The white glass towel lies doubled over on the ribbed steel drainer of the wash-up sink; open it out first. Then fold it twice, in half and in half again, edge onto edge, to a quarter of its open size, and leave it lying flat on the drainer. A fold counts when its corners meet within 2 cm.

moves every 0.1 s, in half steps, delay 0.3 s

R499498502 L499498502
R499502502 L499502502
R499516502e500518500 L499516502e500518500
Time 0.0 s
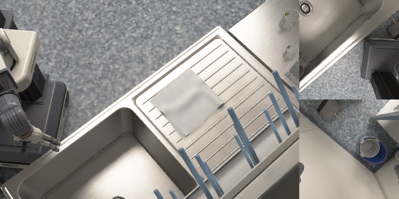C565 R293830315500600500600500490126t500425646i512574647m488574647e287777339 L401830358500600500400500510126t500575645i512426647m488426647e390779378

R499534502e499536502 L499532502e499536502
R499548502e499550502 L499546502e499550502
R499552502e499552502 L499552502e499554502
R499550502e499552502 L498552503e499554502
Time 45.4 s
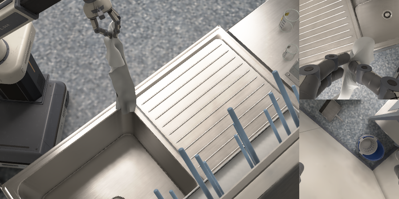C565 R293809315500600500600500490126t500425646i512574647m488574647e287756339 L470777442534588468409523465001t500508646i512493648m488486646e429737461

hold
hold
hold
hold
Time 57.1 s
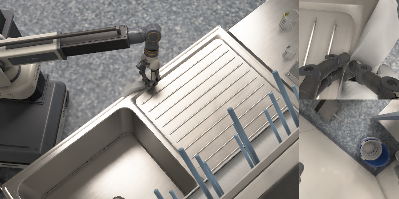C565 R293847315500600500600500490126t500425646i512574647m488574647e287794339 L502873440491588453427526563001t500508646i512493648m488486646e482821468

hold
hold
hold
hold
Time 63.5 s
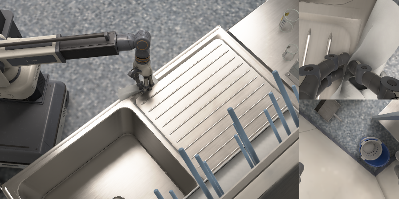C565 R293847315500600500600500490126t500425646i512574647m488574647e287794339 L495873434498592460427526563000t500507646i512493648m488486646e472820460

hold
hold
hold
hold
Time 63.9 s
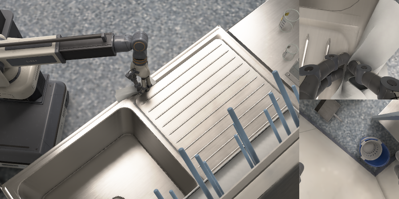C565 R293847315500600500600500490126t500425646i512574647m488574647e287794339 L493873433498592460426526563000t500507646i512493649m488486646e469820458

hold
hold
hold
hold
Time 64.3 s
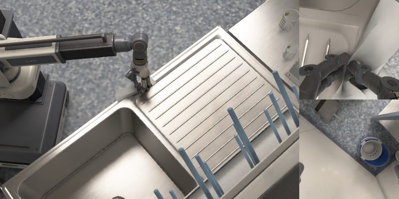C565 R293847315500600500600500490126t500425646i512574647m488574647e287794339 L493873433498592460426526563000t500507646i512493649m488486646e469820458

hold
hold
hold
hold
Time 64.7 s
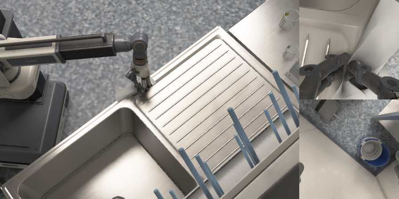C565 R293847315500600500600500490126t500425646i512574647m488574647e287794339 L493873433498592460426526563000t500507646i512493649m488486646e469820458

hold
hold
hold
hold
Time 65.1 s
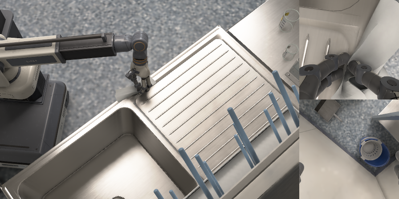C565 R293847315500600500600500490126t500425646i512574647m488574647e287794339 L493873433498592460426526563000t500507646i512493649m488486646e469820458

hold
hold
hold
hold
